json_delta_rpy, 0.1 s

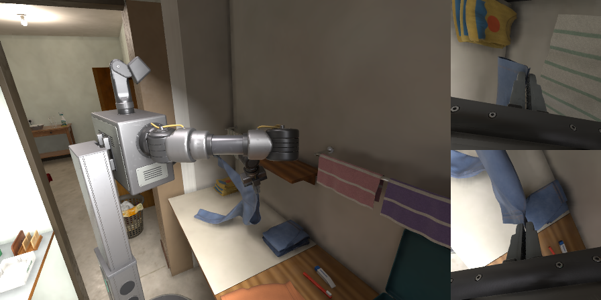R 477 -313 338, 36 9 -93, 81 -52 26, 3. L 660 195 335, 76 -8 -65, 62 -21 76, 5. Base. Camera -247 -925 874, 62 71 -33, 74 -67 -5

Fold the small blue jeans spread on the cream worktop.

{"right": {"position": {"x": 1.0, "y": -2.2, "z": -9.2}, "rotation": {"roll": -0.3, "pitch": 0.1, "yaw": 0.0}, "grip": 0.04}, "left": {"position": {"x": 0.7, "y": -2.0, "z": -5.0}, "rotation": {"roll": 0.1, "pitch": 0.5, "yaw": -0.1}, "grip": 0.06}}
